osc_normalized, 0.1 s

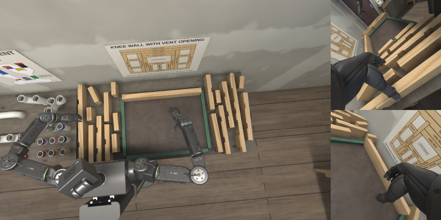R 383 -417 251, 0 0 -100, 88 47 0, 48, tips 13 9 104, 18 70 105, 4 70 105, -10 70 102, -23 72 92. L 421 294 180, -1 0 -100, -2 100 0, 81, tips 13 10 103, 18 -89 104, 3 -90 105, -11 -90 102, -24 -88 86. Base. Camera 180 -353 1460, 20 -1 -98, -9 -100 0

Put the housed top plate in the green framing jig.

[0.000, 0.000, 0.000, 0.000, 0.000, 0.000, -0.20, 0.000, 0.000, 0.000, 0.000, 0.000, 0.000, 0.000, 0.000, 0.000, 0.000, 0.000, 0.000, 0.000, 0.000, 0.000, 0.000, 0.000, -0.039, 0.006, -0.007, 0.000, -1.00, 0.000, -0.009, 0.003, 0.000, 0.013, 0.003, 0.000, 0.012, 0.000, 0.000, 0.013, 0.000, 0.000, 0.009, 0.006, 0.000, 0.000, 0.000]
